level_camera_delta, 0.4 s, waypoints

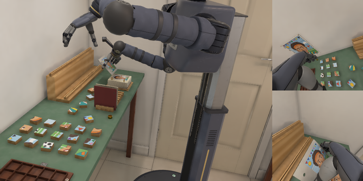R -147 559 1566, -49 86 14, 23 -2 97, 96, tips 15 -22 118, 21 113 120, 4 110 123, -13 111 120, -28 104 102. L -205 288 1035, 0 100 0, 99 0 15, 96, tips 15 12 123, 21 -106 124, 4 -106 125, -13 -107 122, -28 -104 102. Base. Camera 1470, 3 42 91, 100 -8 0

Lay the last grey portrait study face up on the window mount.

R533516491493500467500t497505501i500493503m500495501r501495502 L500500500 B500500500
